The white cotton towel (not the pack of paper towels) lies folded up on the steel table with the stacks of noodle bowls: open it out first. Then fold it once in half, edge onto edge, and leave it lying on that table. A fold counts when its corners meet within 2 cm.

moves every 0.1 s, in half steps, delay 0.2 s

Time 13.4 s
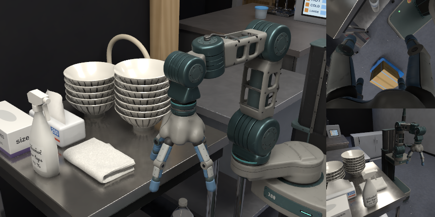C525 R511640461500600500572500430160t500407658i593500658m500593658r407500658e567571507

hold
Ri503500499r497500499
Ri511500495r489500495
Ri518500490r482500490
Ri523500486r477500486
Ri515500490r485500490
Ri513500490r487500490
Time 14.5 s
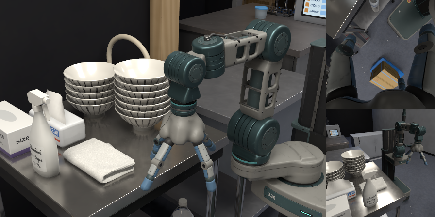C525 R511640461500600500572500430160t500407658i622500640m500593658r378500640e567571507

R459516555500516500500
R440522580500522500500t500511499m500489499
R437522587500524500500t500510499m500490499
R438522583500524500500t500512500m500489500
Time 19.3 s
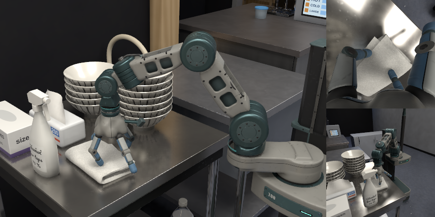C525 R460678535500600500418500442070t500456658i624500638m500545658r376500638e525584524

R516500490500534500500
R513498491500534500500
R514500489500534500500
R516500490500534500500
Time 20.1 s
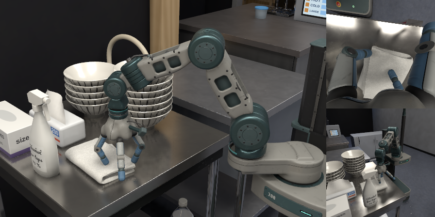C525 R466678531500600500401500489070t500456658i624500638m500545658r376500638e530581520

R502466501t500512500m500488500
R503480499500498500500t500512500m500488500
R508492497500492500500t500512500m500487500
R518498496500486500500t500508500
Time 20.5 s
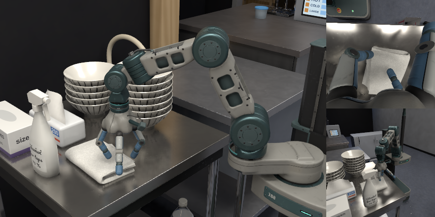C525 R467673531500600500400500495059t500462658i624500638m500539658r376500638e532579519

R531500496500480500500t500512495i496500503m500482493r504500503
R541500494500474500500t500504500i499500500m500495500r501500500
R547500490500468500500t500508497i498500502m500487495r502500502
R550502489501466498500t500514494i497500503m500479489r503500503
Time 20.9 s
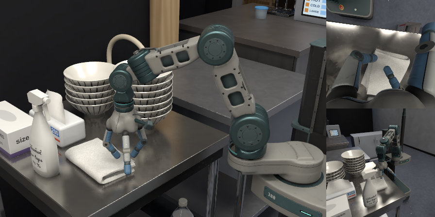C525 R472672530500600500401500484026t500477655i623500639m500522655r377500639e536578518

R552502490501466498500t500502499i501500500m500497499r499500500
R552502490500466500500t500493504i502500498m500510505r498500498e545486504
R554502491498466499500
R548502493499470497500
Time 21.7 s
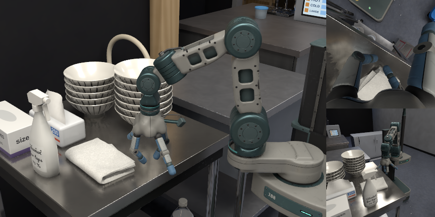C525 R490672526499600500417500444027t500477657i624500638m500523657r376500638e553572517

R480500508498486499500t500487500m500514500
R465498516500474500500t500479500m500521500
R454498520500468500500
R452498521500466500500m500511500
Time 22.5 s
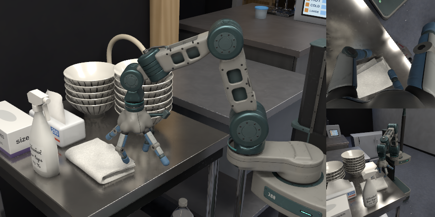C525 R478672532501600500439500421069t500456658i624500638m500544657r376500638e543575522

R449500517500466500500
R448502519500466500500
R448504519501466503500
R446506518501466503500
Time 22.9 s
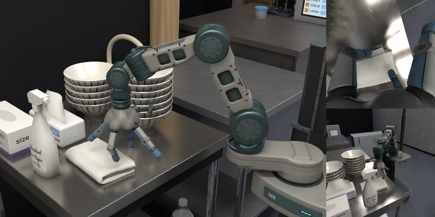C525 R467672536501600500461500408070t500456658i624500638m500544657r376500638e534579526

R445508517499466502500
R445510515500466500500
R453512514500468500500
R461512512501474503500
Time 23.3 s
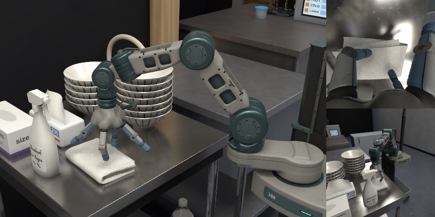C525 R456673540501600500485500401070t500456658i624500638m500544657r376500638e524585529

R476514508501484503500
R489516504
R496520500
R498522499
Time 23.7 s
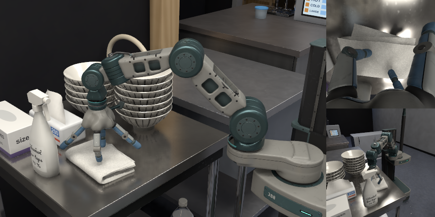C525 R449676542501600500502500400070t500456658i624500638m500544657r376500638e517591531

R501516498
hold
hold
hold
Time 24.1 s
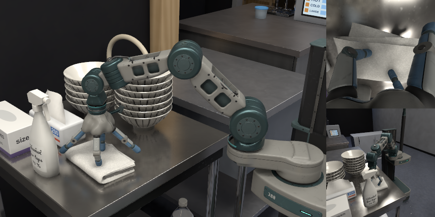C525 R449680542500600500501500400070t500455658i624500638m500544657r376500638e516593531

R500504500
R500504500500502500500
R506504496500514500500
R513502491500528500500m500501501
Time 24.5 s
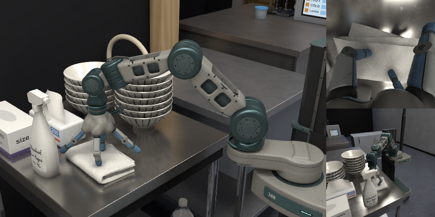C525 R449680542500600500501500400070t500455658i624500638m500544657r376500638e516593531

R517502488500536500500
R516502490500536500500m500502501
R516502490500536500500
R516502490500536500500
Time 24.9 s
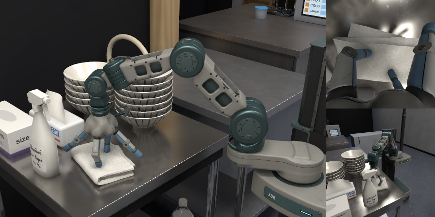C525 R451680541500600500481500402069t500456657i624500638m500544658r376500638e518591530

R514502489500538500500m500502500
R516502490498538499500
R517502488498536499500
R516500490501536498500m500502500
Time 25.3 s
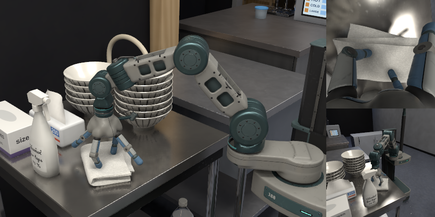C525 R454680538499600500455500411069t500456657i624500638m500544658r376500638e520588528

R517502488501536498500
R517502488500536500500
R516502490500536500500
R514500489500536500500
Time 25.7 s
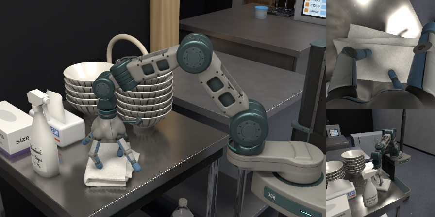C525 R458680536500600500433500426070t500456657i624500638m500545657r376500638e523586526

R514502489498536499500t500499500
R516502490498536499500
R516502490501536498500
R517500488501536498500m500500501
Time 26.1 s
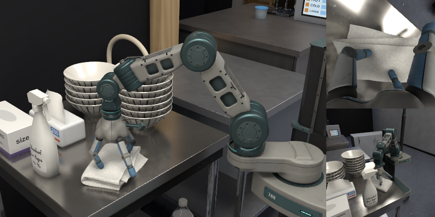C525 R461680534500600500416499446071t500456657i624500638m500546657r376500638e525584524

R516502490500536500500
R516502490500536500500m500499500
R516502490500538500500m500499500
R514498489500534500500
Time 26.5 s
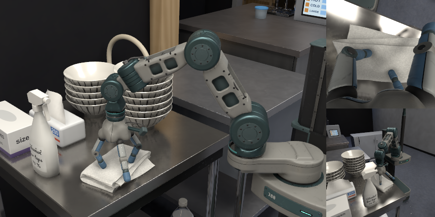C525 R464680532499600500405499470071t500456657i624500638m500546658r376500638e527582521

R510480494500522500500
R505466498t500505501m500493500
R500468500t500511500m500487500
R503480499499496497500t500512500m500487500
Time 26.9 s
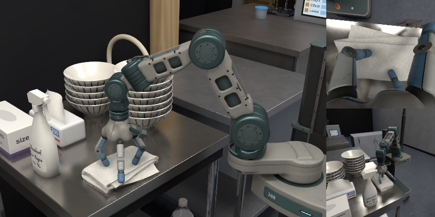C525 R467679530499600500401499489070t500456657i624500638m500545658r376500638e530581519

R514492498499490497500t500513500m500487500
R529496496500482500500t500507500m500494500
R547500492500474500500t500511496i498500501m500482493r502500501
R556500490500466500500t500505500i500500499m500495500r500500499
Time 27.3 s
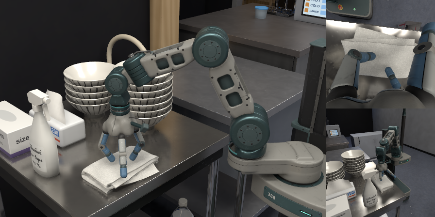C525 R469674530500600500401500485041t500470658i624500638m500530658r376500638e533579519

R561500490500464500500t500508497i498500502m500487495r502500502
R563500491500464500500t500500502i502500499m500503503r499500499
R564502489500464500500t500505498i499500501m500492497r501500501
R559502489501466498500t500496502i501500499m500505503r499500499
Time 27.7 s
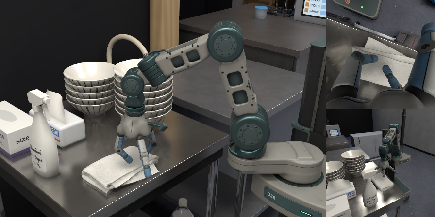C525 R481674528499600500408499462020t500479656i623500639m500518655r377500639e542575517

R537502494501478498500t500498501
hold
R500500500
Rm500502500
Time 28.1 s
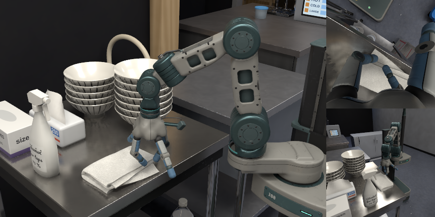C525 R490675526499600500417500444025t500477657i623500639m500521657r377500639e552572516

hold
R496514498498494499500
R494536495500486500500
R493546496500484500500
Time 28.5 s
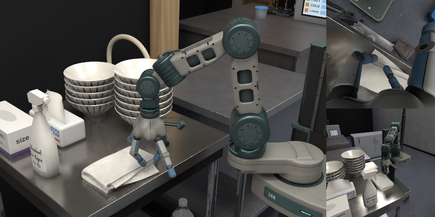C525 R490675526500600500417500444028t500477657i624500638m500523657r376500638e552572516

R497542496
R500532500
R500522500
R500514500
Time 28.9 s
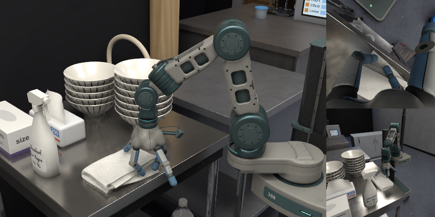C525 R489684525500600500422500437028t500477657i624500638m500524657r376500638e546574517

hold
Rt500499501m500501501
hold
Rt500498501
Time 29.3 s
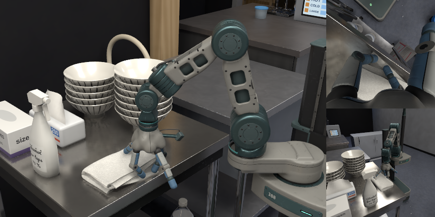C525 R489685525500600500422500437026t500478657i624500638m500523657r376500638e544574517

hold
R500506500
R500504500t500503501m500497501
hold
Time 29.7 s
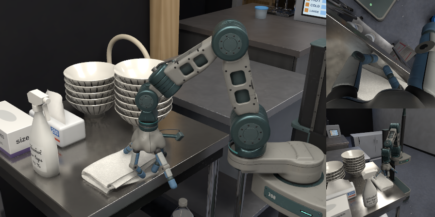C525 R489685525500600500422500437026t500477657i624500638m500523657r376500638e544574517

R500504500t500504500m500496500
Rt500505500m500495500
Rt500505500
Rt500504500m500496500
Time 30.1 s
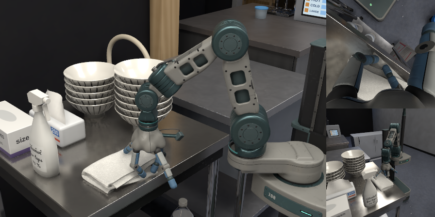C525 R489685525500600500422500437019t500481657i624500638m500519657r376500638e545574517

Rt500504500m500496500
Rt500504500m500496500
Rt500504501m500496501
Rt500504501m500496501
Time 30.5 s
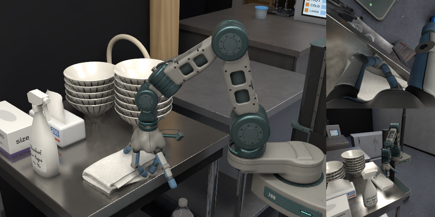C525 R489685525500600500422500437008t500488657i624500638m500514657r376500638e545574517

Rt500505500m500496500
Rt500506497m500492496
Rt500517490i495500504m500475485r505500504
Rt500526482i493500506m500462472r507500506
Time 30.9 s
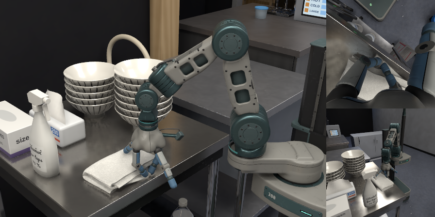C525 R489684525500600500422500437003t500491659i624500638m500513658r376500638e545574517

R500502500t500529479m500459467
R502484501i493500505r507500505
R502464501i493500505r507500505
R502450501i493500505r507500505
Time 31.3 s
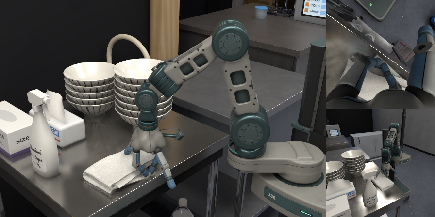C525 R489684525500600500422500437001t500491658i618500644m500511657r380500642e545574517

R502450501i493500505r507500505
R500470500i493500505r507500505
R500490500i493500504r507500505
R500500500i493500504r507500504
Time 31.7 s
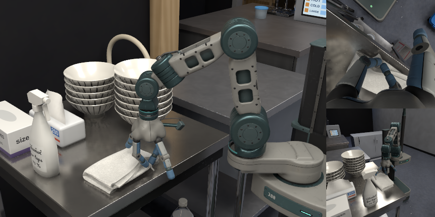C525 R489675525500600500422500437001t500491658i609500649m500511657r389500648e550573517

Ri494500503r507500504
Ri494500503r508500504
Ri495500502r507500504
hold
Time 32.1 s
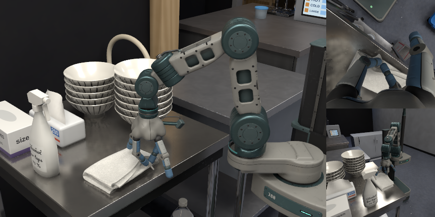C525 R489674525500600500422500437001t500491658i602500654m500511657r397500653e551572517

Ri498500501
hold
hold
hold
